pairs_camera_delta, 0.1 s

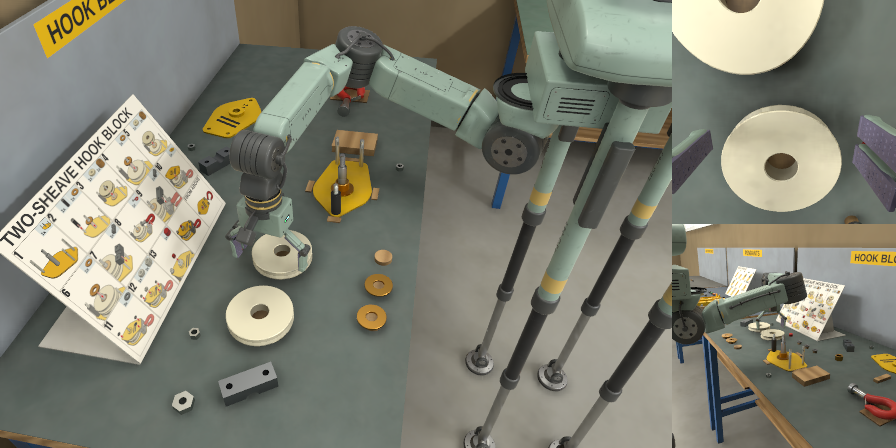R -124 68 982, 0 73 68, -93 -25 27, 120. Base. Camera 1603, 0 -73 -68

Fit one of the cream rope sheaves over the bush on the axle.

position x=+2 y=+10 z=+15 rotation rx=+0.0 ry=+0.0 rz=+0.0 | base forward=+0 left=+0 turn_left=+0.0
